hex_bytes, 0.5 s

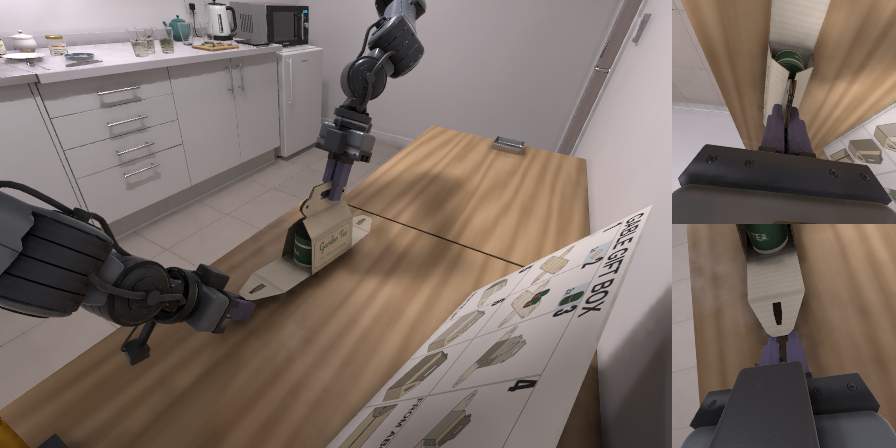R -130 428 380, 40 73 55, 81 0 -59, 12. L 9 315 572, -22 93 -30, 81 -1 -59, 8. Base. Camera 451, 3 56 83, 100 -6 0

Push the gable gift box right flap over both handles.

83C80283C800800800DF17D180682D800875800F0D800800800
